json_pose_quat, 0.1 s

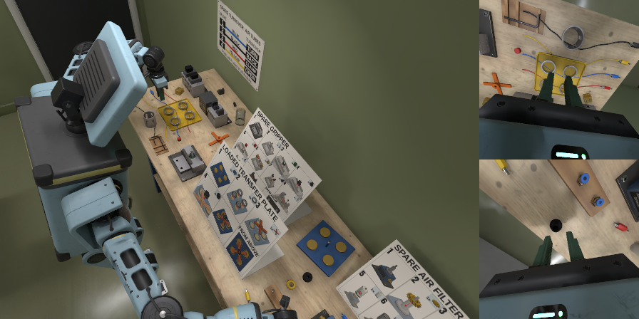R 309 -744 76, 1 0 -100, 86 -51 1, 29. L 403 342 173, 1 0 -100, -1 100 0, 21. Base. Camera 77 -789 1170, 36 50 -79, 86 -51 6
{"right": {"position": [0.309, -0.744, 0.076], "rotation": [0.003, 0.868, 0.496, 0.003], "gripper": 0.029}, "left": {"position": [0.403, 0.342, 0.173], "rotation": [0.005, -0.003, 1.000, 0.001], "gripper": 0.021}, "base": [0.000, 0.000, 0.000]}

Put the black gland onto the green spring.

{"right": {"position": [0.308, -0.742, 0.071], "gripper": 0.034}}
